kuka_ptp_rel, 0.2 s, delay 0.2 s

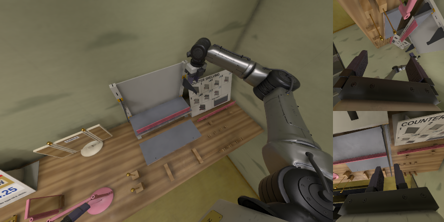R joints 76 64 -70 90 84 -98 33, 536 -449 388, -1 0 -100, -14 -99 0, 28. L joints 35 93 -74 143 113 -19 74, 270 247 308, 22 -79 -57, 81 -18 56, 94. Torso joints 481. Head -35 58. Camera 217 -40 836, 43 -30 -85, -57 -82 0

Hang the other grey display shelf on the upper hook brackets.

R: PTP_REL {A1 0.03, A2 0.13, A3 0.03, A4 0.26, A5 0.12, A6 -0.12, A7 0.14}
L: PTP_REL {A1 12.27, A2 -7.74, A3 -8.81, A4 -3.46, A5 -1.37, A6 -6.11, A7 -10.94}
SET_torso({t1 -1.5})
